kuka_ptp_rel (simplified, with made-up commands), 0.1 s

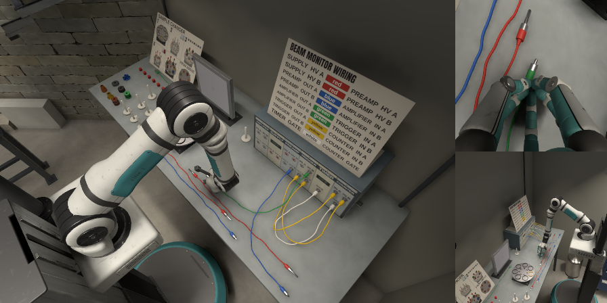R joints 9 55 120 -95 -32 118, 471 73 20, 11 52 -85, 88 -45 -17, 11, tips 0 -13 147, 12 -4 147, 8 11 147, -7 11 147, -11 -5 146. Torso joints 844. Base. Camera 186 -435 1064, 34 46 -82, 74 -67 -7

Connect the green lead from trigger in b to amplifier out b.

PTP_REL {A1 0.35, A2 0.40, A3 -1.69, A4 -3.42, A5 -0.49, A6 2.35}
GRIP(9.6)
